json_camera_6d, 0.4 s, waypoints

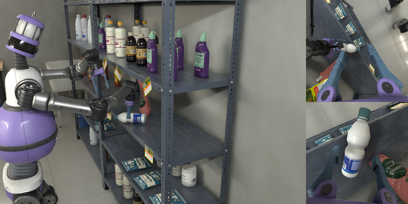R -148 63 1871, -5 75 66, 16 -65 74, 85. L -313 -86 1770, 27 94 21, -96 28 -4, 55. Camera 729, -1 -95 -31
{"right": {"position": [-0.148, 0.063, 1.871], "rotation": [-0.985, -0.149, 0.088, 0.165, -0.648, 0.744], "gripper": 0.085}, "left": {"position": [-0.313, -0.086, 1.770], "rotation": [0.092, 0.190, -0.977, -0.959, 0.281, -0.036], "gripper": 0.055}}

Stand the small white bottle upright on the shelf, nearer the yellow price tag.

{"right": {"position": [-0.124, 0.104, 1.900], "rotation": [-0.988, -0.042, 0.152, 0.151, -0.519, 0.841], "gripper": 0.085}, "left": {"position": [-0.314, -0.086, 1.770], "rotation": [0.092, 0.190, -0.978, -0.959, 0.280, -0.036], "gripper": 0.055}}
